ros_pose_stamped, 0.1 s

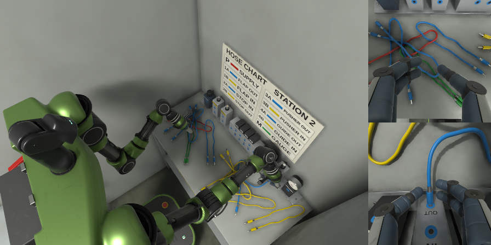R 685 -238 52, 8 0 -100, -5 100 0, 21, tips 0 -20 145, 12 18 146, -12 19 146. L 514 223 142, 47 0 -88, -8 -100 -4, 25, tips 0 21 145, 12 -21 147, -12 -21 147. Base. Camera 212 -380 1277, 22 48 -85, 83 -54 -10
right_pose: {position: {x: 0.6855, y: -0.2384, z: 0.0524}, orientation: {x: -0.024, y: 0.999, z: 0.000, w: 0.041}}
right_gripper: {position: 0.0211}
right_thumb: {thumb_x: 0.0000, thumb_y: -0.0197, thumb_z: 0.1452}
right_index: {index_x: 0.0115, index_y: 0.0183, index_z: 0.1462}
right_middle: {middle_x: -0.0115, middle_y: 0.0188, middle_z: 0.1462}
left_pose: {position: {x: 0.5143, y: 0.2231, z: 0.1418}, orientation: {x: -0.969, y: 0.042, z: -0.242, w: 0.011}}
left_gripper: {position: 0.0250}
left_thumb: {thumb_x: 0.0000, thumb_y: 0.0215, thumb_z: 0.1452}
left_index: {index_x: 0.0115, index_y: -0.0207, index_z: 0.1465}
left_middle: {middle_x: -0.0115, middle_y: -0.0207, middle_z: 0.1465}
base: {forward: 0.0000, left: 0.0000, turn_left: 0.000}

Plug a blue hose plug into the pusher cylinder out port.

right_pose: {position: {x: 0.6852, y: -0.2384, z: 0.0521}, orientation: {x: -0.024, y: 0.999, z: 0.001, w: 0.043}}
right_gripper: {position: 0.0214}
right_thumb: {thumb_x: 0.0000, thumb_y: -0.0195, thumb_z: 0.1451}
right_index: {index_x: 0.0115, index_y: 0.0187, index_z: 0.1463}
right_middle: {middle_x: -0.0115, middle_y: 0.0184, middle_z: 0.1461}
left_pose: {position: {x: 0.5145, y: 0.2231, z: 0.1417}, orientation: {x: -0.969, y: 0.042, z: -0.242, w: 0.011}}
left_gripper: {position: 0.0248}
left_thumb: {thumb_x: 0.0000, thumb_y: 0.0220, thumb_z: 0.1453}
left_index: {index_x: 0.0115, index_y: -0.0214, index_z: 0.1466}
left_middle: {middle_x: -0.0115, middle_y: -0.0214, middle_z: 0.1466}
base: {forward: 0.0000, left: -0.0002, turn_left: 0.000}
